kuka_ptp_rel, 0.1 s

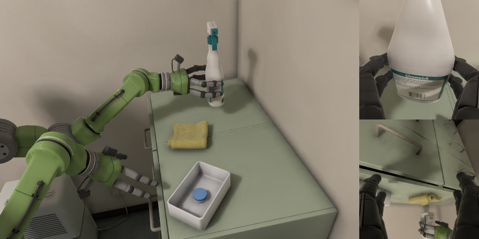R joints -34 -31 74 87 144 110 55, 474 67 1, 53 35 -77, -55 84 0, 126, tips 18 -74 147, 18 74 147, -18 74 147, -18 -74 147. L joints 15 6 47 67 33 -50 86, 770 320 109, 98 2 -18, 2 -100 0, 94, tips 18 56 147, 18 -54 147, -18 -55 147, -18 57 147. Torso joints 553. Camera 583 -473 556, 6 80 -59, 98 -15 -11

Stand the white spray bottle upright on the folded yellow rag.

R: PTP_REL {A1 0.00, A2 -0.03, A3 -0.26, A4 0.07, A5 0.15, A6 -0.30, A7 0.16}
L: PTP_REL {A1 0.14, A2 -3.56, A3 1.06, A4 3.53, A5 2.75, A6 -1.80, A7 -1.58}
L: GRIP(79.3)
SET_torso({t1 1.7})
